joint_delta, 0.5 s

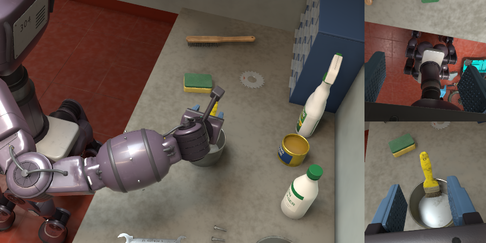R joints 69 51 -37 76 -58 66 -60, 744 -151 196, 8 89 -45, 100 -8 0, 53. L joints 104 58 -50 96 -74 115 -113, 594 152 379, 0 0 -100, 0 -100 0, 94. Torso joints 205. Camera 786 -843 959, -10 65 -76, 96 25 9

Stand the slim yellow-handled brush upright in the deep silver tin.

R508518511500512520506500 L500500500501500500501500
